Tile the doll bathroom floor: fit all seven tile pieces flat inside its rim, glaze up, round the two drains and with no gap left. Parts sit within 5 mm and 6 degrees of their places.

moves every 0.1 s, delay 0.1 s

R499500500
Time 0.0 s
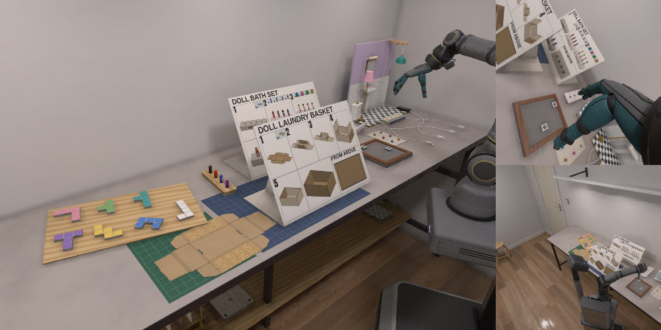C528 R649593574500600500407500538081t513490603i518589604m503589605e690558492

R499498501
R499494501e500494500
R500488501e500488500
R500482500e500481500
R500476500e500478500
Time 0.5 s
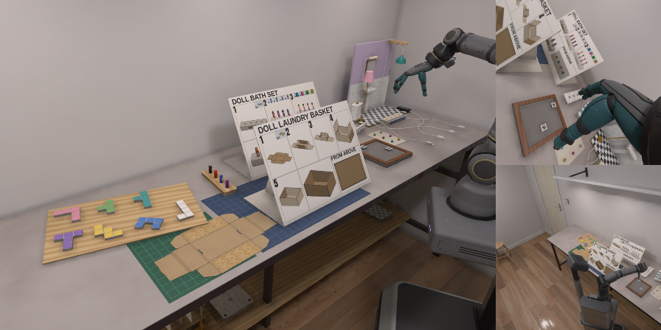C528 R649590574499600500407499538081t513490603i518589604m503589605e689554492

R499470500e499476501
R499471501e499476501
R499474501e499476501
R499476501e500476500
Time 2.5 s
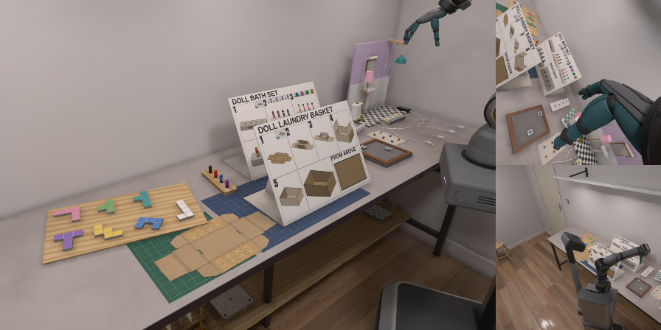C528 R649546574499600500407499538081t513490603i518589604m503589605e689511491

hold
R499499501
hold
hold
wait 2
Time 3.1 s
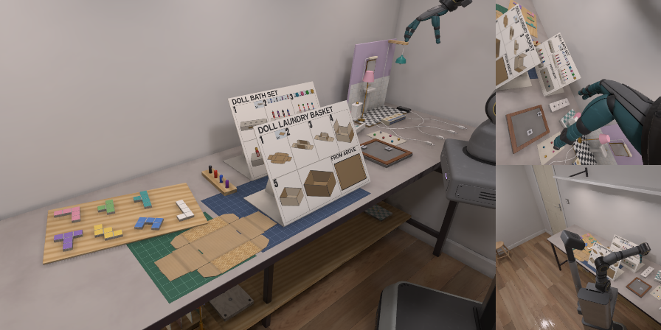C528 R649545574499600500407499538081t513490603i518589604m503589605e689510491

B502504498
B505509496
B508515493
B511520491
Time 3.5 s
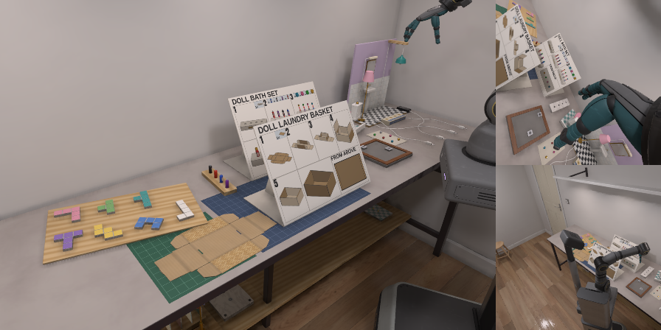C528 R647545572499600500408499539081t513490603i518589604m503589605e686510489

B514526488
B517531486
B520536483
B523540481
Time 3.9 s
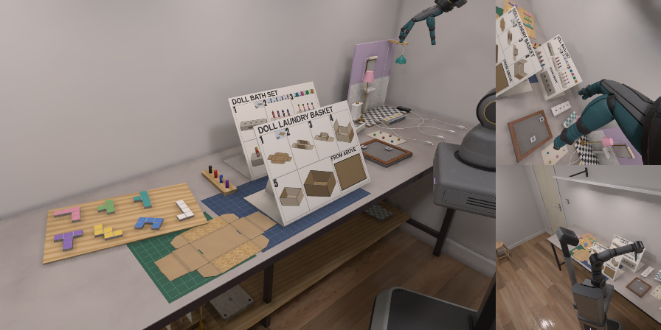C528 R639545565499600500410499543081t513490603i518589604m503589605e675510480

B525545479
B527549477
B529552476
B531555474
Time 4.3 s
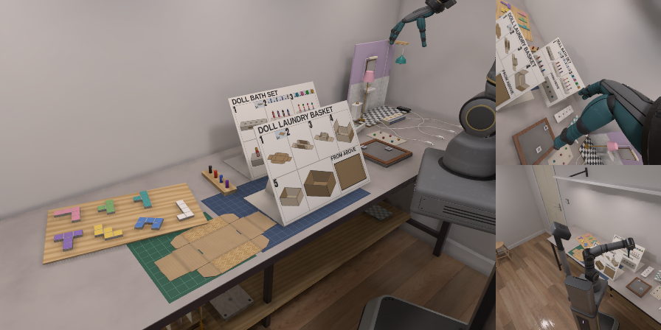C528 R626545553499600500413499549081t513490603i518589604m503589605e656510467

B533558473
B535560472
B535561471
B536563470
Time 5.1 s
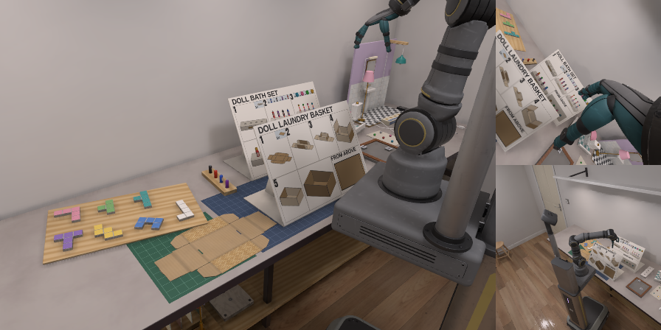C528 R591545530499600500422499562081t513490603i518589604m503589605e610510442

B535562471
B534560472
B533557473
B531555474
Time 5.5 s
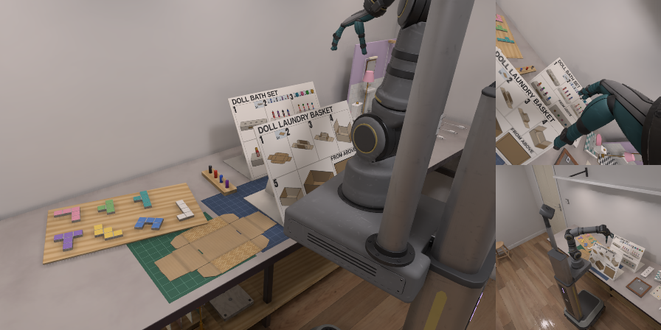C528 R568545520500600500428499570081t513490603i518589604m503589605e575510428

B529552476
B527548478
B525544479
B523540481
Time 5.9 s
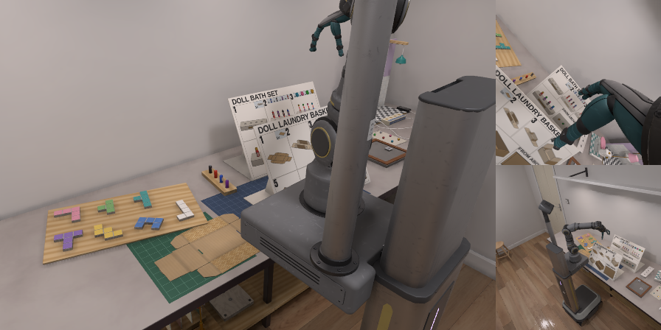C528 R552545514500600500433499574081t513490603i518589604m503589605e553510422

B520536484
B517531486
B514525488
B511519491
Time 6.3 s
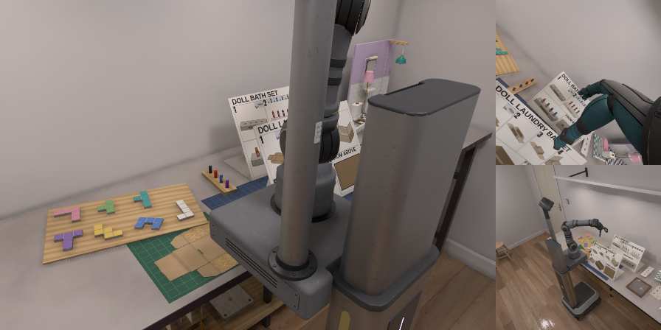C528 R541545510500600500437499577081t513490603i518589604m503589605e538510418

B507514493
B504509496
hold
hold
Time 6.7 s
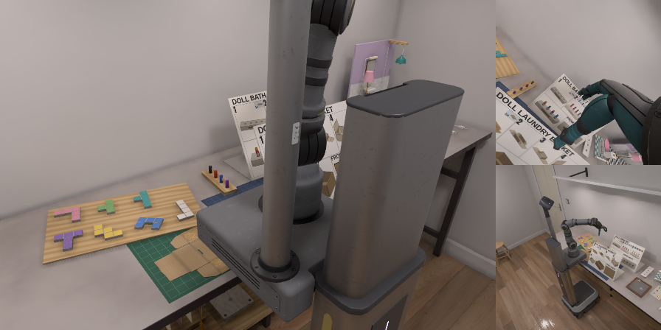C528 R538545509500600500438499578081t513490603i518589604m503589605e533510417

hold
hold
hold
R488503499500498500500t500503501i500497501m500497500
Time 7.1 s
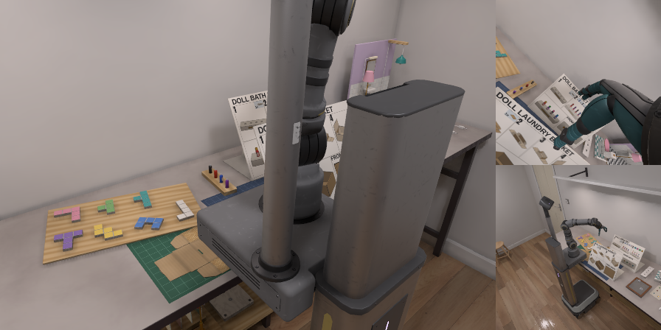C528 R538545509500600500438499578081t513490603i518589604m503589605e533510418

R476507497500495500500t500508501i500491501m500491500
R462511493500493500500t500512501i500489501m500488500
R453515491500491500500t500506500i500493500m500489500
R443518487500489500500t500504500i500497500m500495500
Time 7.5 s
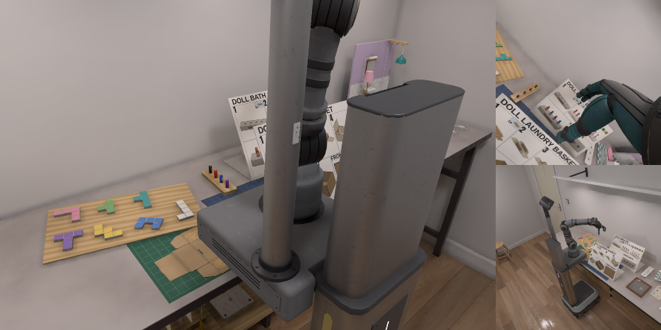C528 R527549507500600501432499573066t513500605i518578606m503578605e535511413

R437520485500487500500m500499500
R434521483500486500500t500512501i500492501m500497500
R434522484500486500500t500502500i500499500m500499500
R433521486499487501500t500510500i500495500m500496500
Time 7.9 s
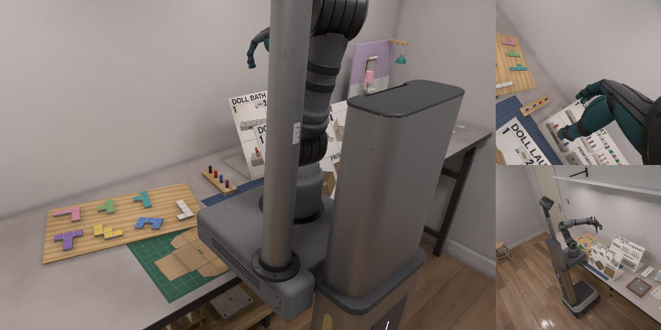C528 R503556501500600501421500561056t513506605i518574606m503575605e536511410

R433521487499487501500t501522497i500486499m500491499
R433520486500487501500t500501500i500501500m500499500
R433521484500486500500t500491499i500505499m500503500
R433521484500486501500
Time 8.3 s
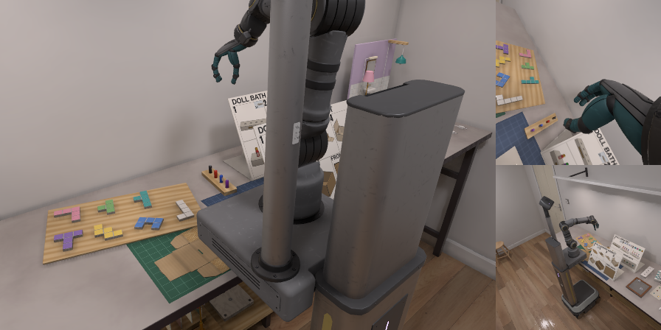C528 R479564495500600500412500547048t513512605i518572606m503572605e534510414

R434522485500486501500
R434522486500487501500t500497500
R434522487500487501500
R433522487500487501500
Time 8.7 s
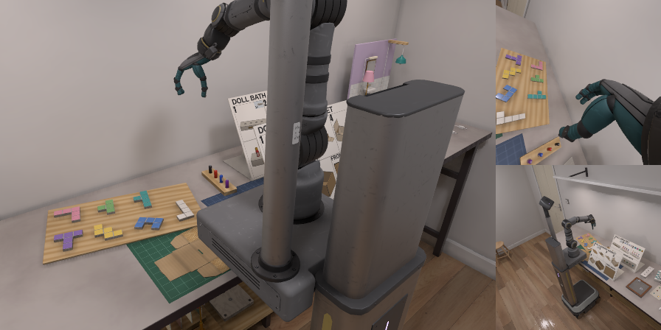C528 R455572489500600500405500531060t513503604i518575605m503575605e526510423

R433521486500486501500
R433521486500486501500
R433521486500487501500
R433521486500487501500
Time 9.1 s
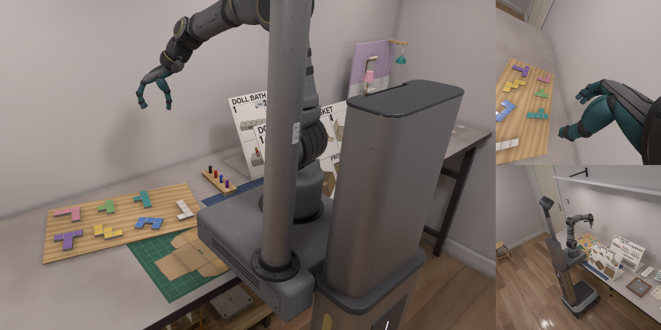C528 R431580483500600500401500514059t513503604i518575605m503575605e513512432

R433521486500487501500
R434523486500486501500
R437528486500486501500
R445539488500487501500
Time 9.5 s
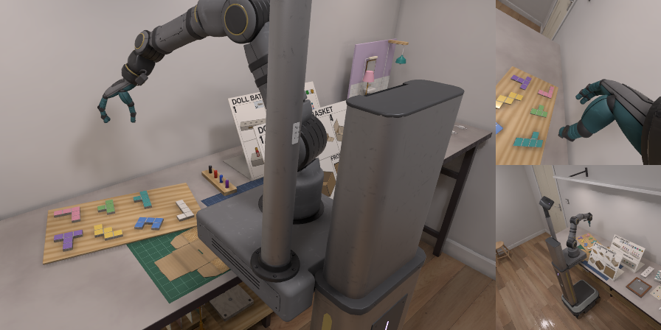C528 R410587478500600500400500499059t513503604i518575605m503575605e500517439

R455551491501487501500
R470561496501487501500
R482568499500487501500
R492571502500487501500
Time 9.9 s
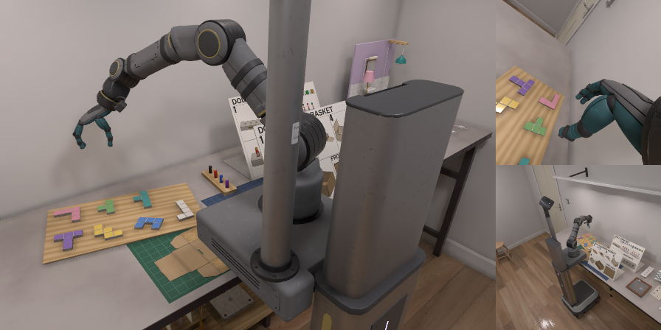C528 R394609474501600500402501480059t513503604i518575605m503575605e483534449

R497573503500487501500
R500572503500487501500
R500569502500487501500
R501557502500491501500
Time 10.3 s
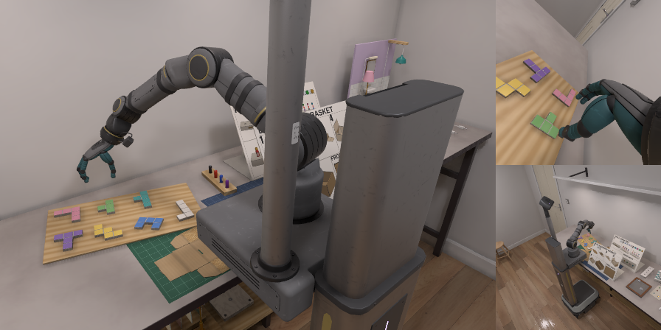C528 R393635475500600500407500464059t513503604i518575605m503575605e477550458

R501543501
R502526501
R503515500
R502507501
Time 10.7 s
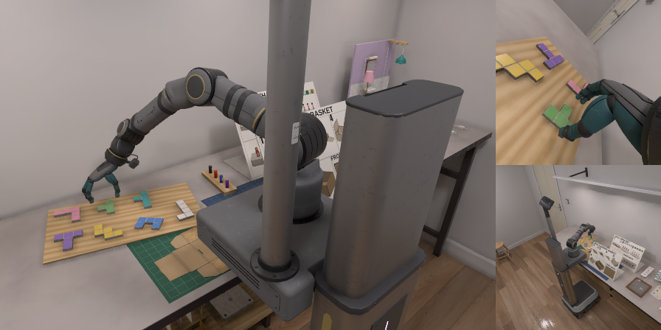C528 R393648475500600500408500461059t513503604i518575605m503575605e476559460

R502504501
hold
hold
hold
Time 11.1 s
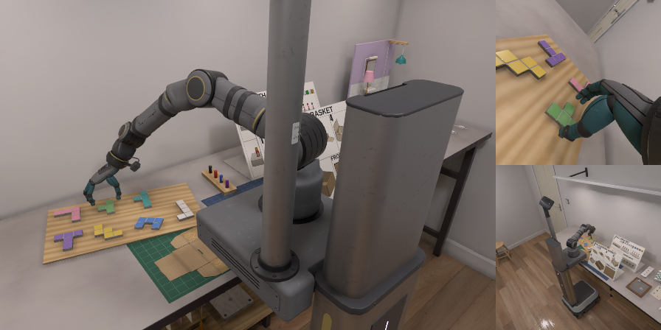C528 R393649475500600500408500461059t513503604i518575605m503575605e476559461

hold
hold
R501499501
R501498501
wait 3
R499504499500499500500
R498509498
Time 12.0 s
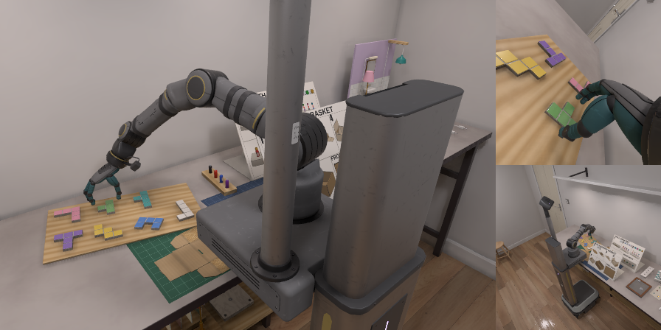C528 R393648475500600500408500461059t513503604i518575605m503575605e476559461

R498513499
R499515500
R500512501
R501508500
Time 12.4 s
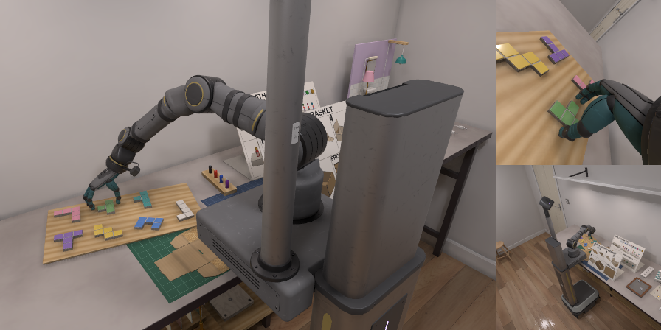C528 R393654475500600500408500460059t513503604i518575605m503575605e475564461

hold
R501501500
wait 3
R501499500t500503500i500496500m500497500
R501498500t500506500i500493500m500495500
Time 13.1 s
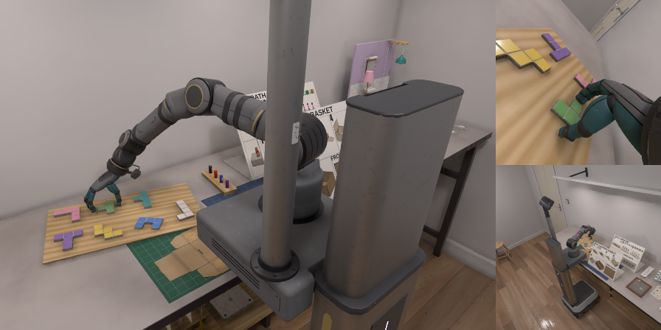C528 R393655475500600500408500460059t513504604i518575605m503575605e475564461

hold
Rt500505500i500494500m500495500
Rt500505500i500495500m500495500
Rt500505500i500495500m500495500
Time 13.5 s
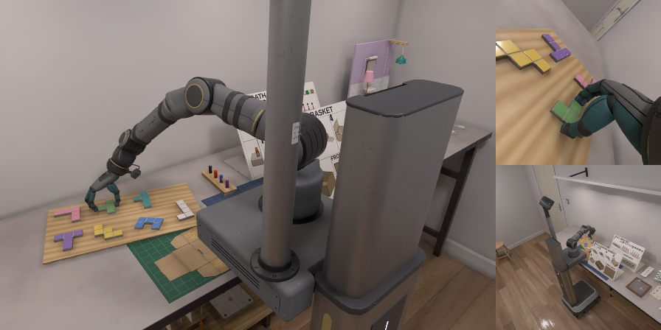C528 R393654475500600500408500460046t513510604i518567605m503569605e475564461

R501499501t500499500i500500501m500495500
Rt500501500i500499500m500500501
Rt500507500i500496500m500499500
Rt500513499i500493499m500498499
Rt501514499i500493499m500497499
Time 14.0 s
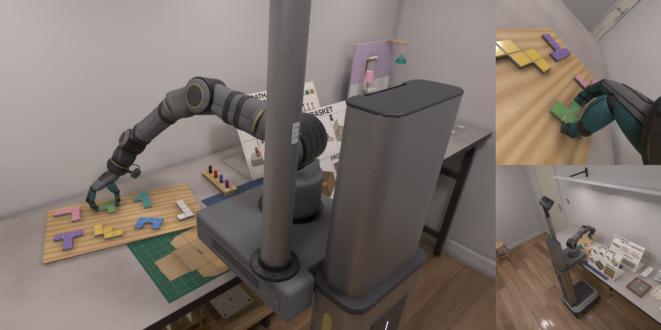C528 R393654475500600500408500460044t513510605i518566605m503567606e475564461

Rt501513498i500491499m500495499
R501496500t501513498
R501491500
R501482500
R500472500500501500500
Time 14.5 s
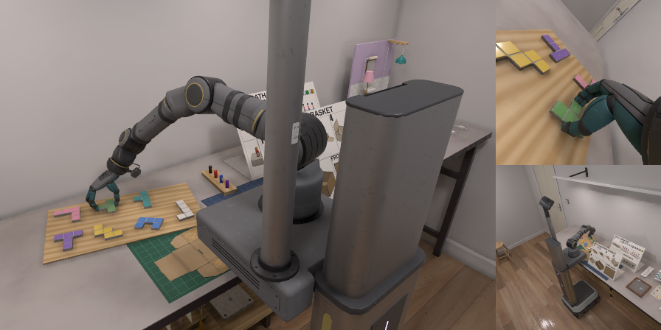C528 R393653475500600500408500460043t513511604i518566605m503567605e475562461

R500459500500504500500
R501449501500507500500e507460487
R506440503500509500500
R512435506500510500500
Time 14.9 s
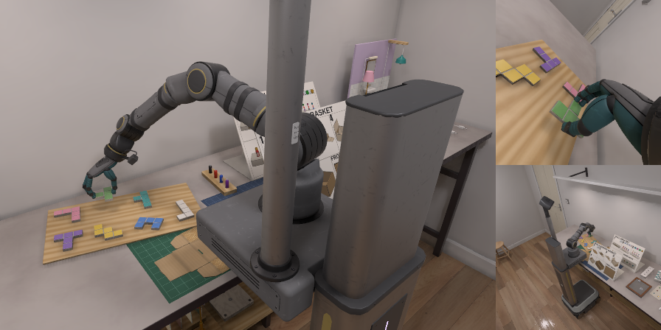C528 R393638475500600500406500465043t513511604i518566605m503567605e478548457

R521434510500511500500
R530436514500511499500
R538440517499511499500
R542445518499511500500
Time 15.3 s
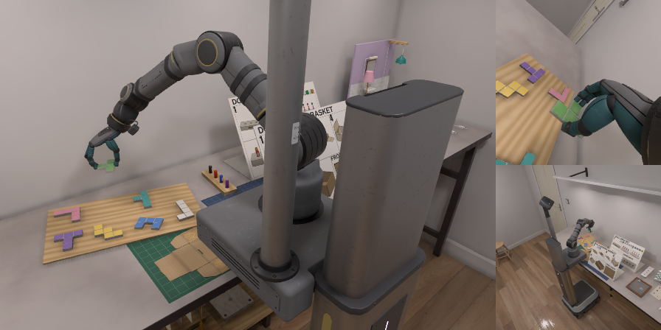C528 R401614478499600500402500478043t513511604i518566605m503567605e489531452

R541453519499510500500
R535461518500509499500
R523476512
R510489506
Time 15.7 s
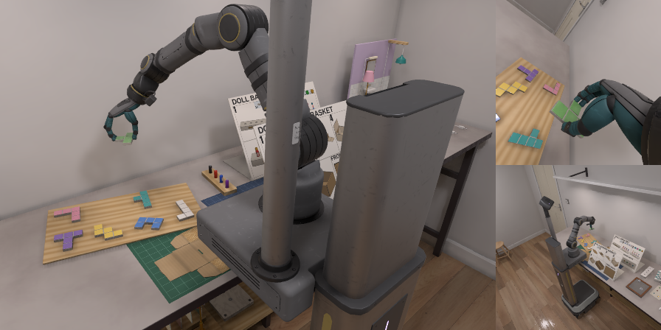C528 R415598485499600500400499491043t513511604i518566605m503567605e499521447

R503497502
hold
hold
hold
B499497500
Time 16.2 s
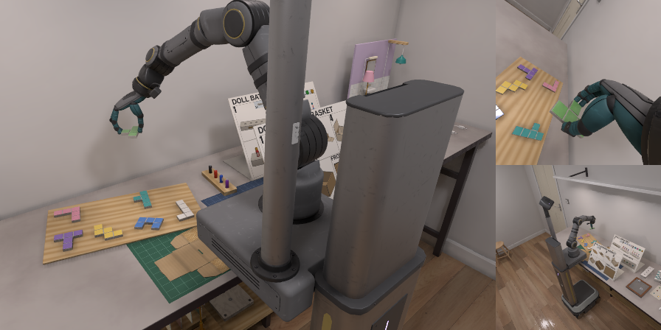C528 R416596485500600500400500492043t513511604i518566605m503567605e499521447

B498490500
B497483500
B495476500
B494470500
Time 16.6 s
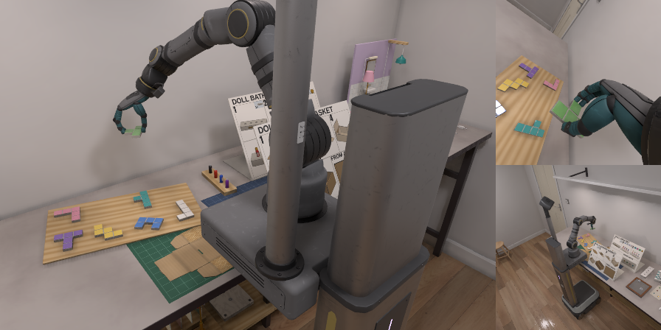C528 R420596488500600500400500492043t513511604i518566605m503567605e506521450

B493463500
B491457500
B490452501
B489447501
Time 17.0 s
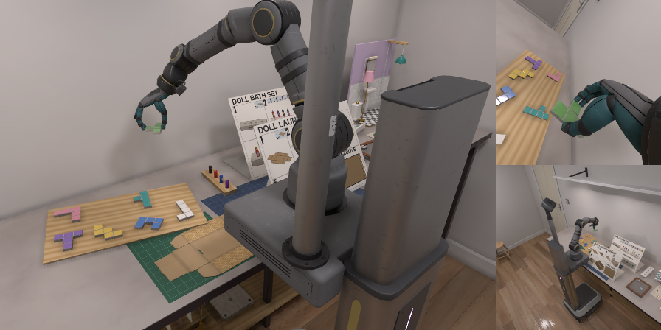C528 R433596494500600500400500491043t513511604i518566605m503567605e517521456

B489442500
B488438500
B487435500
B486433500
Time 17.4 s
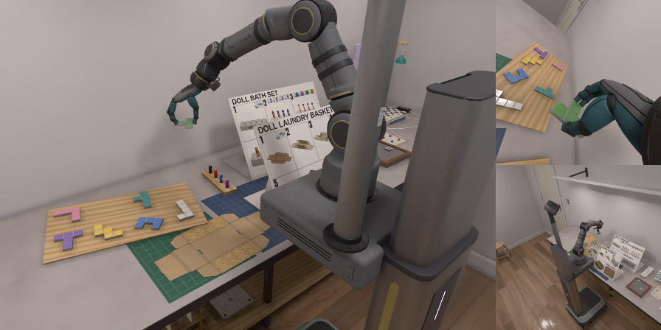C528 R459596508500600500400500491043t513511604i518566605m503567605e546521471

B486431501
B486429501
B486429500
B485429500
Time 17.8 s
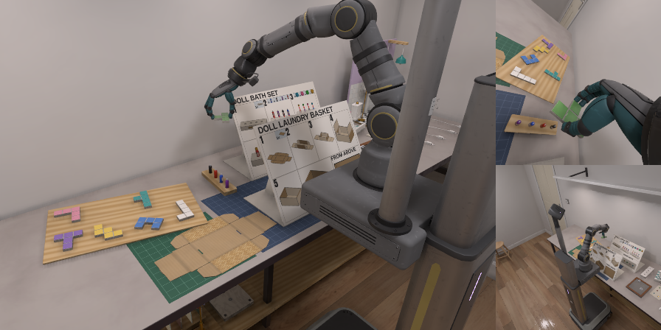C528 R486596522500600500400500491043t513511604i518566605m503567605e573521485

B485430500
B486431501
B487434501
B487437500
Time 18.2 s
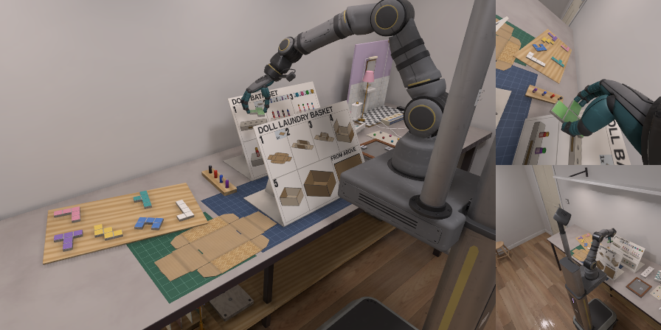C528 R513596536500600500400500491043t513511604i518566605m503567605e600521499

B488440500
B489444500
B490449500
B491454500
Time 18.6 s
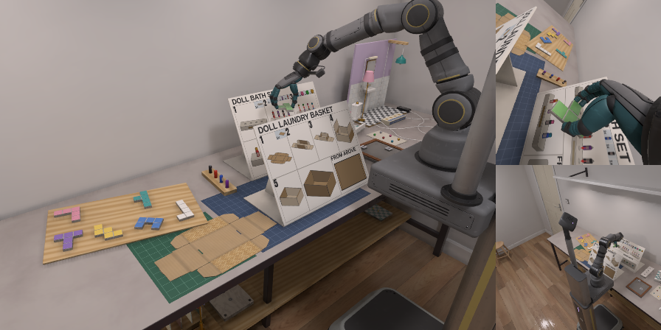C528 R536596548500600500400500491043t513511604i518566605m503567605e622521511

B492460501
B493466501
B494473500
B496480500
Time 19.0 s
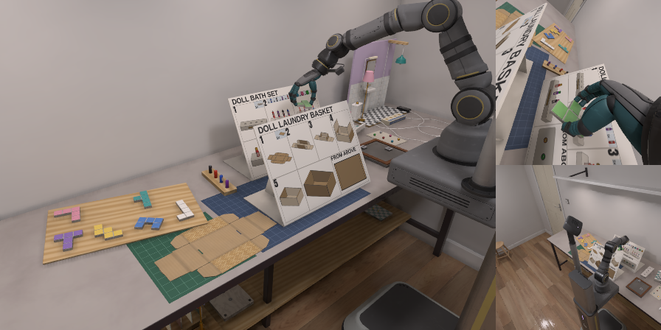C528 R551596556500600500400500491043t513511604i518566605m503567605e636521518

R499500500 B498487500
B499493500
hold
hold
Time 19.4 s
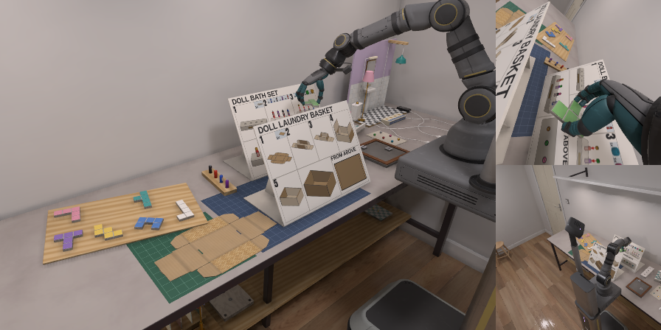C528 R555596558500600500400500491043t513511604i518566605m503567605e639521520

hold
hold
R510503505500503500500
R520506509500507500500t502513499i499491499
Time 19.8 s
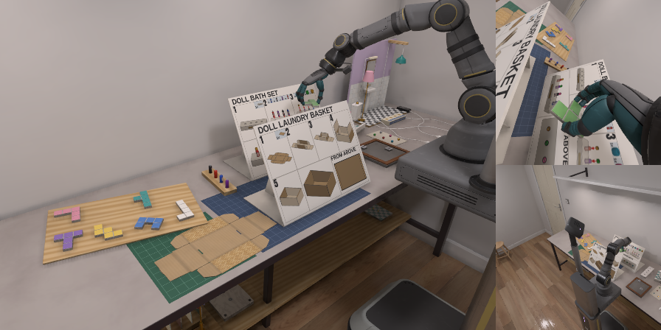C528 R555596558500600500400500491043t513511604i518566605m503567605e639521520

R533510514500512500500
R542513518500515500500
R551516523500517500500
R557518526500519500500
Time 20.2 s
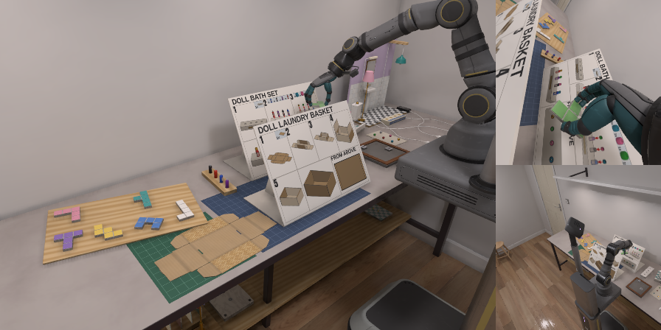C528 R567600564500600500400500506042t514511605i517566605m503567605e646517518

R560518528501520500500
R561517529501521499500
R560517528500521499500
R560518527500521500500
